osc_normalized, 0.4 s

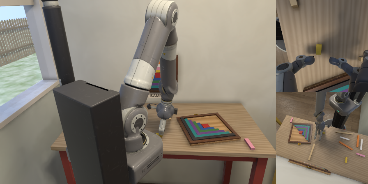R 429 115 897, 1 16 -99, 89 44 8, 41, tips 0 -34 158, 30 125 157, 0 31 160, -30 124 157. Base. Camera -383 -481 1573, 66 63 -40, 67 -74 -6

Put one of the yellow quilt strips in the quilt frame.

[-0.090, 0.074, -0.056, -0.003, -0.008, -0.044, 0.46, 0.000, 0.000, 0.000, 0.000, 0.000, 0.000, 0.000, 0.000, 0.000, 0.000, 0.000, 0.000, 0.000, 0.000, 0.000]
